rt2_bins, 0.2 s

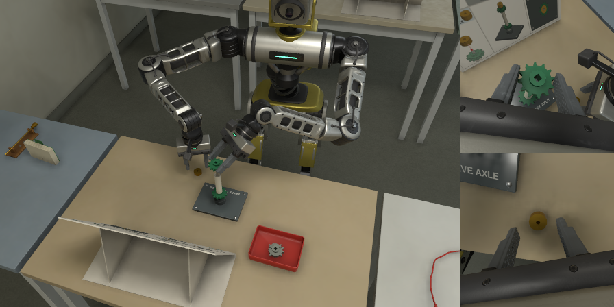R 428 -255 50, 0 0 -100, 35 -94 0, 55. L 533 -142 198, 50 -58 -64, -76 -65 0, 50. Base. Camera 1282 129 1070, -66 -20 -72, -24 97 -5

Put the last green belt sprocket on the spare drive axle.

0 128 128 128 128 128 128 127 128 128 126 128 128 128 153 128 128 128
